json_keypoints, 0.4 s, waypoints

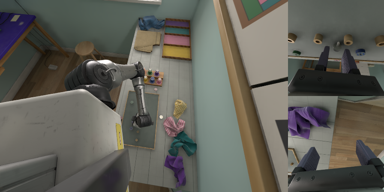R 293 -322 148, 0 0 -100, 0 -100 0, 94. L 123 166 39, -36 22 -90, -52 -85 0, 34. Head 79 69. Camera 171 55 815, 7 35 -93, 98 -20 0
{"right": {"points": [292.6, -321.6, 268.4, 292.5, -264.6, 148.4, 292.5, -378.6, 148.4]}, "left": {"points": [167.0, 139.2, 147.6, 109.3, 143.0, 39.1, 137.4, 188.9, 39.0]}, "head": [1.371, 1.200]}

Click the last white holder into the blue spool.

{"right": {"points": [292.9, -321.4, 268.6, 292.9, -264.4, 148.6, 292.9, -378.4, 148.6]}, "left": {"points": [167.8, 139.6, 137.7, 116.2, 153.2, 29.1, 132.3, 179.5, 29.1]}}
